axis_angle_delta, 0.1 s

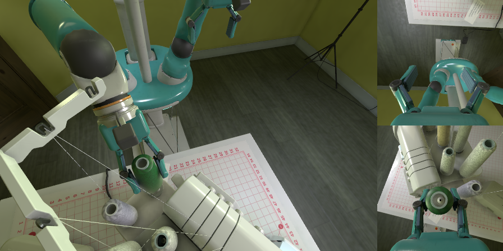R 690 -61 342, 63 16 -76, 24 -97 0, 46. L 405 170 436, 0 0 -100, 0 -100 0, 96. Camera 810 -31 684, -52 20 -83, 30 95 4

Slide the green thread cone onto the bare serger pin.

right position: 0.0 0.1 -2.6; rotation: 0.59 0.80 0.13 0.1; gripper: 3.7
left position: 0.0 0.0 0.0
